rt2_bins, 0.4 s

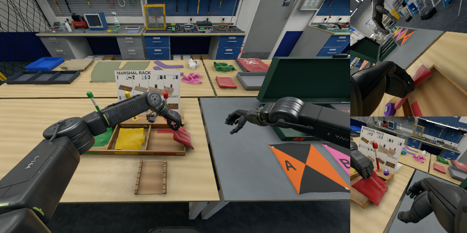R 484 -233 224, -8 42 -90, 100 -1 -9, 44, tips 12 11 105, 18 67 105, 3 68 105, -11 68 102, -23 69 92. L 556 5 128, 1 0 -100, 3 100 0, 0, tips 13 -36 103, 18 -48 105, 4 -48 105, -10 -44 103, -24 -45 92. Base. Head 0 45. Camera 136 -1 637, 70 0 -71, 0 -100 0

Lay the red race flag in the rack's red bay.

0 128 128 128 128 128 128 116 128 128 128 128 128 128 128 128 128 128 128 128 128 128 128 129 132 126 128 128 128 255 128 128 128 128 128 128 128 128 128 128 128 128 128 128 128 128 128 128 128 128
